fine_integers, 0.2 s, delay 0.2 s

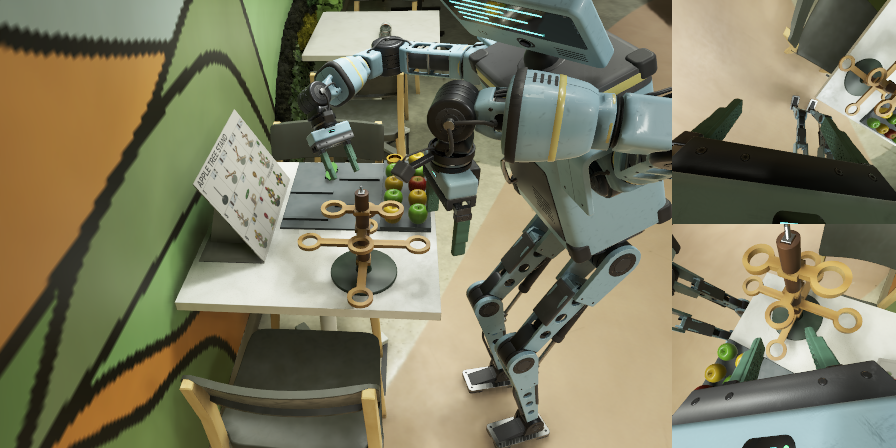R 502 -178 971, -22 63 -74, 94 33 0, 58. L 435 349 1176, 0 0 -100, 0 -100 0, 110. Base. Camera 726 1023 1749, -12 -78 -61, -98 20 -5
50172,-17789,97078,-14412,-20262,-5529,5755,43509,34943,117646,31397,18,-2,11000,0,0,0

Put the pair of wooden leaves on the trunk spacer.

49429,-28158,92405,-16357,-19008,-6275,5755,43512,34957,117641,31406,17,-7,11000,-4,-5,-1
